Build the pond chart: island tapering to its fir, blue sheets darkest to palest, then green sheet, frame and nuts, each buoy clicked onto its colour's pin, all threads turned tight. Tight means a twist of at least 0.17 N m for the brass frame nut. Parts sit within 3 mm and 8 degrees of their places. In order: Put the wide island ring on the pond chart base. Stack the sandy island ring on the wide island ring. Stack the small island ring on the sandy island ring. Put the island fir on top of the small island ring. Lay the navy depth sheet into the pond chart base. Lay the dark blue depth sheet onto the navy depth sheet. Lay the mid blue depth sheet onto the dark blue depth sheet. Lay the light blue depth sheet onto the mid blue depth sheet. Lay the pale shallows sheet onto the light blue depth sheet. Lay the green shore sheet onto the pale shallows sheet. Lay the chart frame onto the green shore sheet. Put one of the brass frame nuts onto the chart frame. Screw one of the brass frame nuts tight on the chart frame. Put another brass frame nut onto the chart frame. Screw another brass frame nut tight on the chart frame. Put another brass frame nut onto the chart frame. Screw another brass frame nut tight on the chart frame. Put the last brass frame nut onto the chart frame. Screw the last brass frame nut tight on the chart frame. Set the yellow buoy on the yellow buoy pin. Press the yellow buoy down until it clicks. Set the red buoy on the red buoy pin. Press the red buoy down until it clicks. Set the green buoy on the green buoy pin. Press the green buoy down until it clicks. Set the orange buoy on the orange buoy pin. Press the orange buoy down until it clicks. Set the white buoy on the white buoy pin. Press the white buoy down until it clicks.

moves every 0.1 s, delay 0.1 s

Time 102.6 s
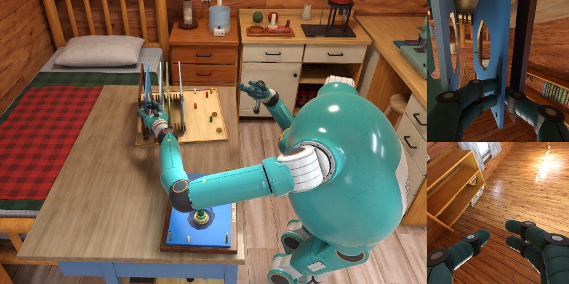C538 R528655537449440439584481449020t500481645i512518646m488518647e606740546 L432686552456500590410500456000t500510645i512492646m488493645e479682428

L499485490500514500500
L499476487500517500500
L500470488500517500500
L500461491500513500500
L500454495500508500500
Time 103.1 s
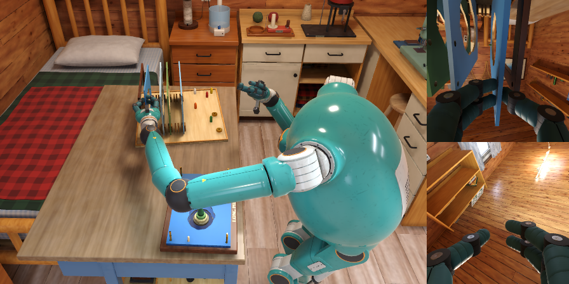C538 R528655537449440439584481449020t500481645i512518646m488518647e606740546 L433675547480500598402500480000t500509644i512492646m488492646e477676423

L499449497500506501500
L499449497500506500500
L500450497500506500500
L500450497500505500500t500478488m500518491
L500449495501505500500
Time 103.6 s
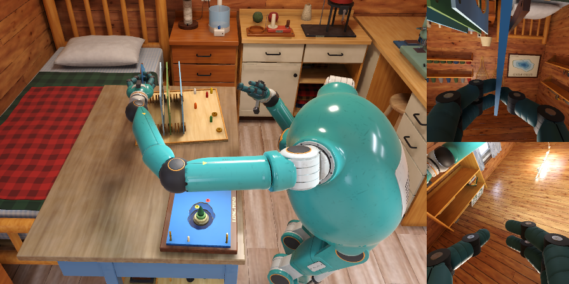C538 R528655537449440439584481449020t500481645i512518646m488518647e606740546 L433648545492501600400500492000t500508644i512493645m488492646e475657422

L501450491501505500500
L503450481
L505448471
L506448466
L506449465
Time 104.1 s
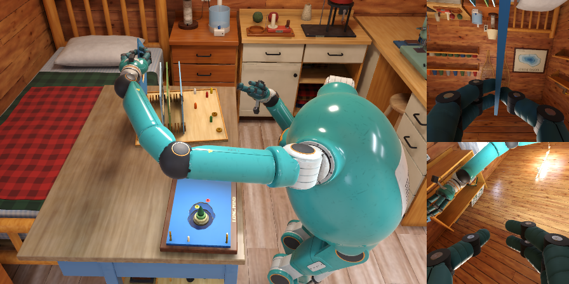C538 R528655537449440439584481449020t500481645i512518646m488518647e606740546 L434620535497500600400500497000t500508644i512493645m488492646e477640419

L507450466
L507450466
L507450465
L510451465500501500500
L523460466500504500500
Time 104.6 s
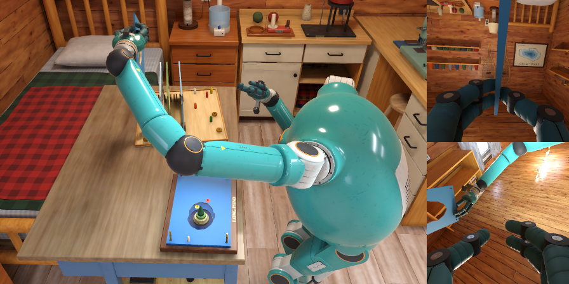C538 R528655537449440439584481449020t500481645i512518646m488518647e606740546 L439592516497500600400500497000t500508644i512493645m488492646e483627407

L537473469500507500500
L547485473501510500500
L553494477501512500500
L556499478500512500500
L557500479500512500500
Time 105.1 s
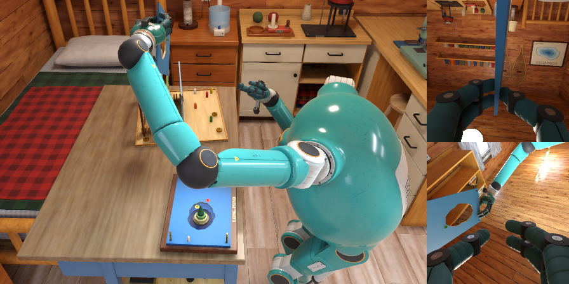C538 R528655537449440439584481449020t500481645i512518646m488518647e606740546 L462582501512500599401500512000t500508644i512493645m488492646e490623394

L558500479501512500500m500519490
L556500479501512500500
L550500481500512500500
L543500484500510500500
L530500489500507500500
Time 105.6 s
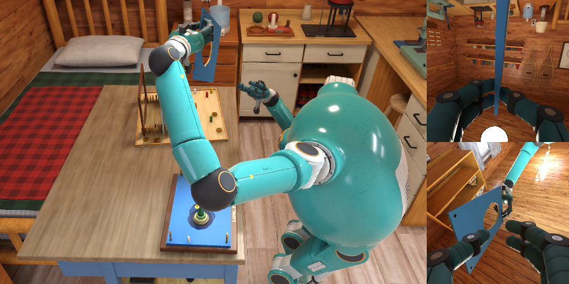C538 R528655537449440439584481449020t500481645i512518646m488518647e606740546 L492582490533500595405500533000t500508644i512493645m488492646e498626381

L518500493501504500500
L508500498501503500500
hold
hold
L500500500500500500500
